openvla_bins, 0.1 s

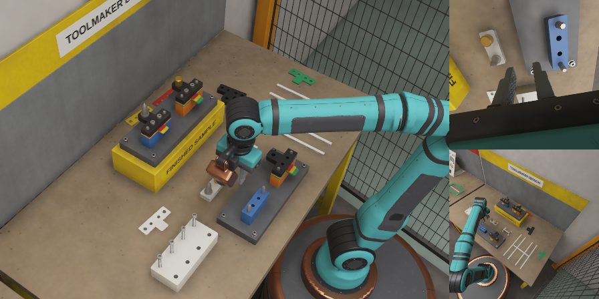R 30 71 1466, -7 65 76, 84 45 -31, 27. Camera 1292, 7 -65 -76

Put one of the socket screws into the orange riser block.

115 138 120 128 128 128 63
